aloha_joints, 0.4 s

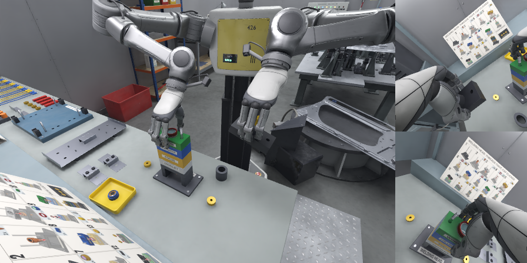R joints 93 56 -103 126 50 -76 115, 622 -154 203, -1 0 -100, 96 -26 -1, 68, tips 12 9 134, 25 93 135, 7 93 135, -11 94 132. L joints 87 58 -80 121 58 -68 75, 651 83 293, 0 0 -100, -97 26 0, 47, tips 13 -18 134, 25 -81 136, 7 -82 136, -11 -72 131. Torso joints 824. Base. Camera 1070 83 570, -78 -26 -57, -30 95 -4
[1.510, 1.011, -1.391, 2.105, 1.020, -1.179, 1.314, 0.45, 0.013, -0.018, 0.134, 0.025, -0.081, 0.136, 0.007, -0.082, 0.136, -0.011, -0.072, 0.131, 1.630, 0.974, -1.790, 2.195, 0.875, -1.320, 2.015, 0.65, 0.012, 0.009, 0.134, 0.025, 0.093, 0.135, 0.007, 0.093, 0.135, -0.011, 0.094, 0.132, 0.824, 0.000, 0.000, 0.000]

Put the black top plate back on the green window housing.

[1.512, 1.012, -1.390, 2.107, 1.022, -1.181, 1.314, 0.31, 0.017, -0.035, 0.131, 0.024, -0.071, 0.134, 0.006, -0.074, 0.133, -0.011, -0.073, 0.131, 1.657, 1.000, -1.770, 2.213, 0.914, -1.329, 1.992, 0.66, 0.012, 0.009, 0.134, 0.025, 0.092, 0.135, 0.006, 0.092, 0.135, -0.011, 0.093, 0.132, 0.824, 0.000, 0.000, 0.000]
